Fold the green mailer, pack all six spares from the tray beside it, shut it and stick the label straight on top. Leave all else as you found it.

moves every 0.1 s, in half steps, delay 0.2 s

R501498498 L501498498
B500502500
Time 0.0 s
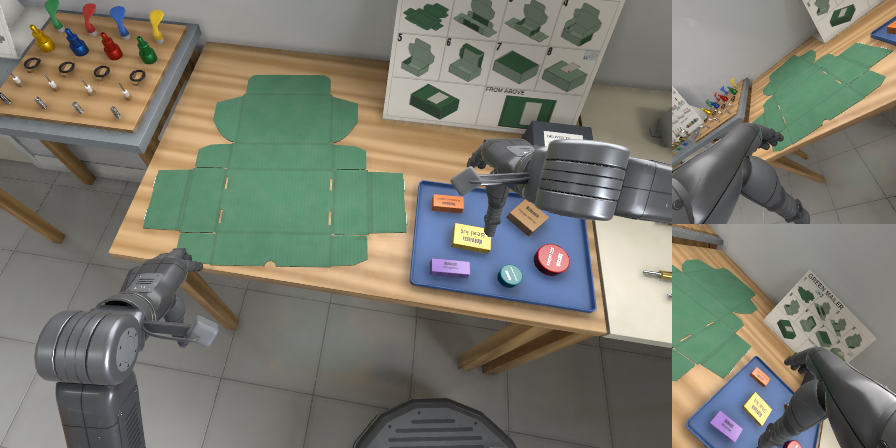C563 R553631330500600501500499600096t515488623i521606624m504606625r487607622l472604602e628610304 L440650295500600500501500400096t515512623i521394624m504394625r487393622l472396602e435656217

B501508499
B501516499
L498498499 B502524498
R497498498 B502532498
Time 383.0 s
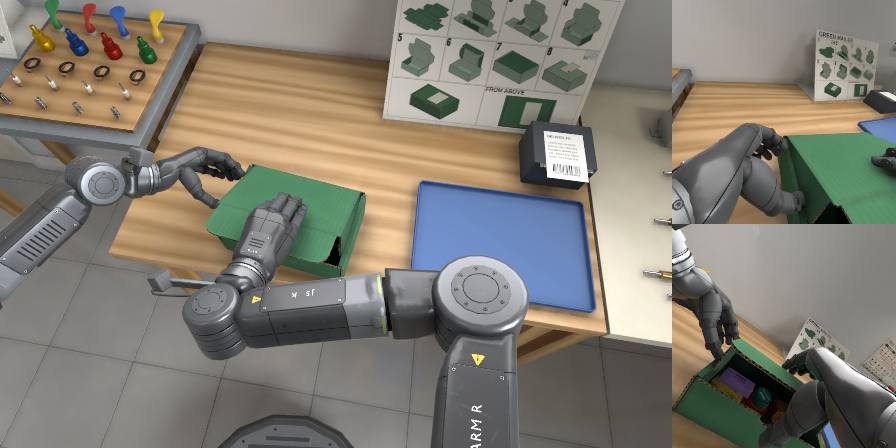C563 R472652326513587547527451583091t515490623i521596627m504596626r488604622l473599605e536610279 L448660352569570482479496402062t517493624i521415625m504416626r487416622l473413609e365628272

Ri500502499m500503499 Lt492497500
Ri500503499m500503499 Lt492496500
Ri500503499m500503499
Rt500501500i500503499m500504500 Lt492496499
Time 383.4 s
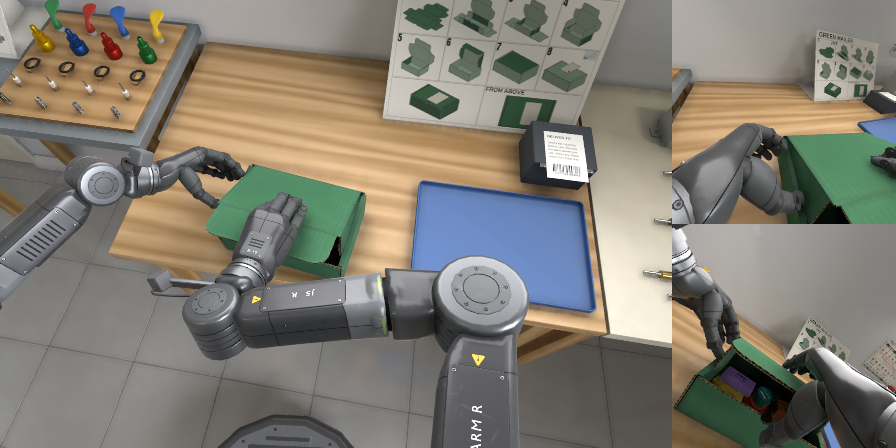C563 R472652325513588546527452584092t515492623i521598626m504599626r488604622l473599605e536610279 L448660352569570482479496402061t516492625i521415625m504416626r487416622l473413609e365628272

Ri500503499
Rt500500501 Lt492495499
Rt500498500
Rt500500501m500498500r500498500l500502499 Lt492495499
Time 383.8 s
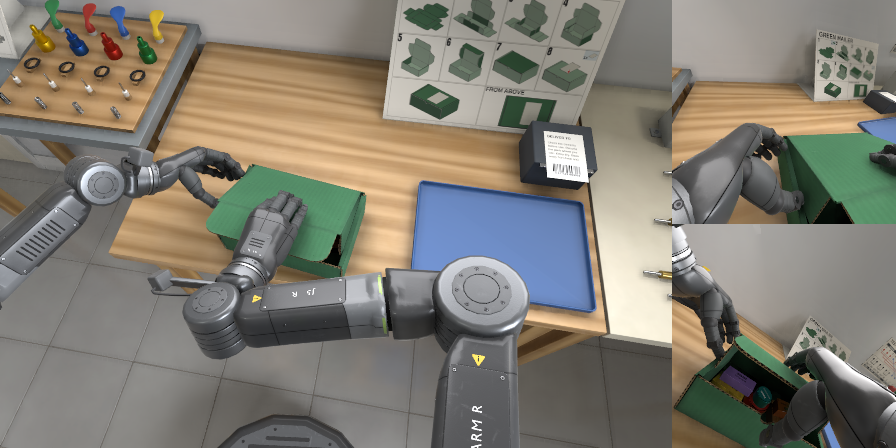C563 R472652326513588546527452584095t515492624i521603625m504603625r488604622l473599605e537610279 L448660352569570482479496402061t516492624i521415625m504416626r487416622l473413609e365628272

R502498494497500501500t500497499i500503499m500503500r500503500l499506497 L498504499502502501500
R500498486488502500500t500496499m500504500 L498502499503508499500
R498496482483502501500t500496499 L498504499503508499500
R497492486483502504500m500501500 L500506496503506499500t498499500
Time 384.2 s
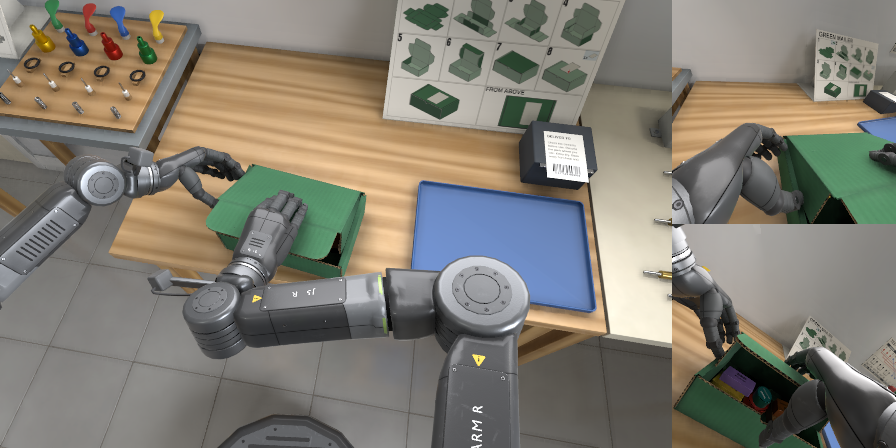C563 R472652325513588545527453584096t515490624i521605624m504605625r488605622l472602603e537610279 L447660352569570481478496403060t514490624i521415625m504416626r487416622l473413609e365628272

R498488492482500505500i500498501e504488500 L502510494502504501500t501500500
R500484496478500508500m500498500 L503514492t502501500
R501482498473500509500i500497501m500497500 L506516494
R503482499470500509500i500497501m500497501 L506516494500502500500t500503501
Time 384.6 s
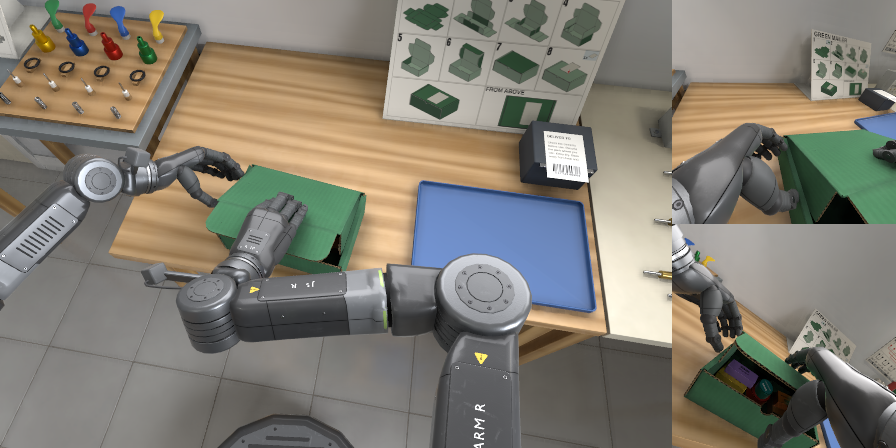C563 R471651323512593535529463588096t515487623i521608623m504610625r488607622l472605602e537609279 L447660352568570479474497403057t511487624i521415625m504416626r487416622l473413609e366628272

R503482502469500508500t500501500i500497501m500496501 L509516494
R502482504467500510500i500496501 Lt498504501
R502482504467500510500i501497501 Lt500502500
R502484504467500510500 Lt501501500
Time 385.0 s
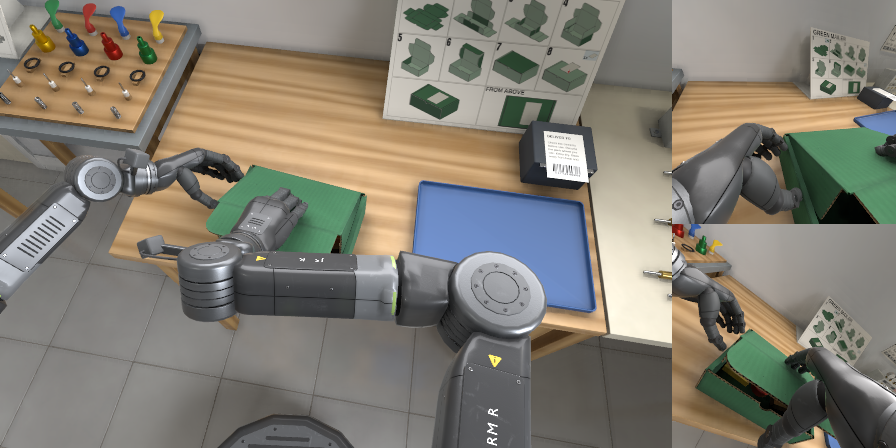C563 R471648322506599514531485594096t515488623i521606624m504607625r488607622l472605602e539607279 L446662352568570479473497404059t513490625i522416625m504416626r487416622l473413609e366629271

R504484505469500511500m501497500e502486501 Lt502500500
R504484505469500511500 Li499500501
R506484506469500511500
R505484508467500510500i500497500 Li498500501
